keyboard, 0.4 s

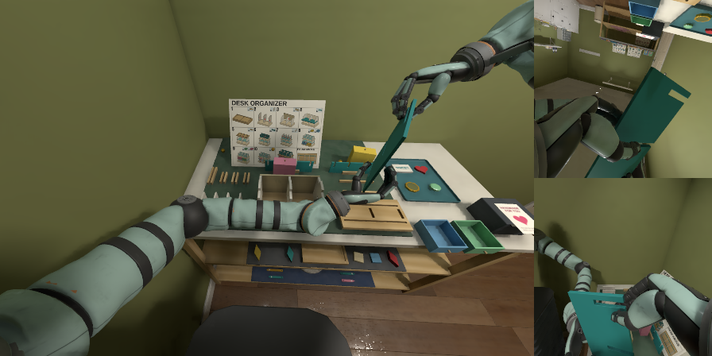R 282 180 340, -38 78 -50, -85 -8 52, 0, tips 12 32 104, 16 45 105, 4 45 105. L 269 308 313, 43 -52 74, -87 0 50, 31, tips 13 -18 104, 18 -61 106, 3 -61 106. Base. Camera 1412, 0 74 68, 100 1 0

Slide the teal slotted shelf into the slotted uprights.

R> x1 L> d3 r4 w5
